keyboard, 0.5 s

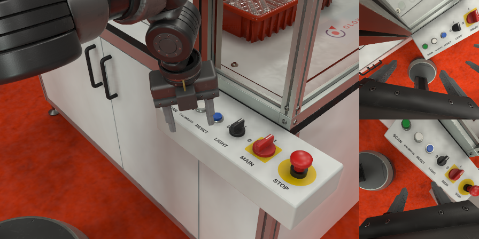R 6 489 584, 11 98 15, 99 -13 9, 61. L -35 387 793, 0 100 0, -7 0 -100, 110. Camera 573, -2 64 77, 100 3 0

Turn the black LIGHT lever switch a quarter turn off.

R> d43 f13 w28 i3 e18 x8
